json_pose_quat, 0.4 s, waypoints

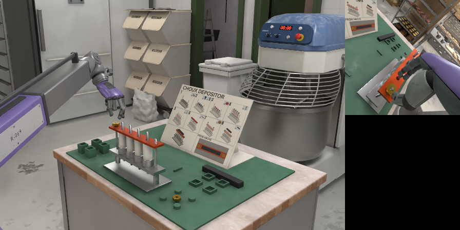R 719 365 1132, 0 0 -100, 19 -98 1, 38, tips 15 21 122, 24 74 123, 6 74 123, -8 31 78, -18 33 70. Base. Camera -36 -784 1550, 65 70 -30, 74 -68 0
{"arm": {"position": [0.719, 0.365, 1.132], "rotation": [0.003, 0.996, 0.093, 0.001], "gripper": 0.038, "thumb": [0.015, 0.021, 0.122], "index": [0.024, 0.074, 0.123], "middle": [0.006, 0.074, 0.123], "ring": [-0.008, 0.031, 0.078], "little": [-0.018, 0.033, 0.070]}, "base": [0.000, 0.000, 0.000]}

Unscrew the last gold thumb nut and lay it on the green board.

{"arm": {"position": [0.718, 0.370, 1.097], "rotation": [-0.001, 0.998, 0.068, -0.002], "index": [0.024, 0.075, 0.123], "middle": [0.006, 0.075, 0.123]}}
